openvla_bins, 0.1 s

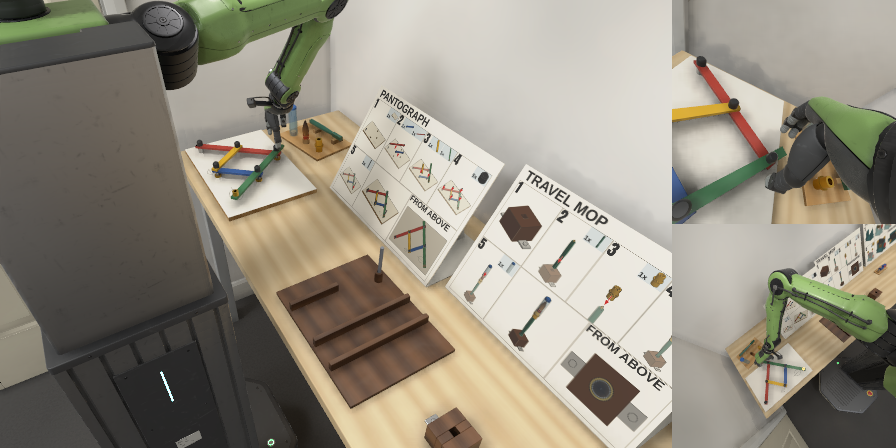R -171 -246 1347, 0 77 64, -27 -61 74, 68, tips 15 6 124, 24 88 125, 6 89 125, -10 40 66. Base. Camera 755, 0 -77 -64

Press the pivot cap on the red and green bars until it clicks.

127 128 128 128 128 128 124 128 133 128 128 122 128 128 124 128 128 129 128 128 128 128
